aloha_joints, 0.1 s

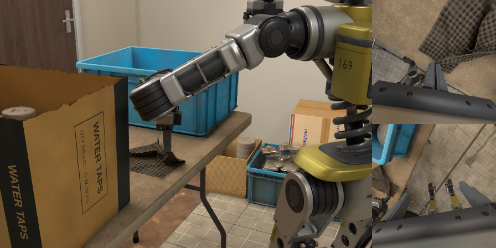R joints 100 7 -77 73 -84 106 -112, 465 8 379, 0 0 -100, 0 -100 0, 110. L joints -3 65 -13 112 61 -86 91, 329 385 83, -1 0 -100, 91 -40 -1, 2. Torso joints 449. Camera -835 703 597, 89 -29 -34, -31 -95 0
[-0.045, 1.131, -0.221, 1.947, 1.070, -1.508, 1.587, 0.02, 1.740, 0.127, -1.351, 1.278, -1.474, 1.848, -1.958, 1.00, 0.449]

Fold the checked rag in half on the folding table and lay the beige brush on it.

[-0.169, 1.131, -0.166, 1.910, 1.047, -1.419, 1.683, 0.00, 1.740, 0.127, -1.352, 1.279, -1.475, 1.848, -1.957, 1.00, 0.449]
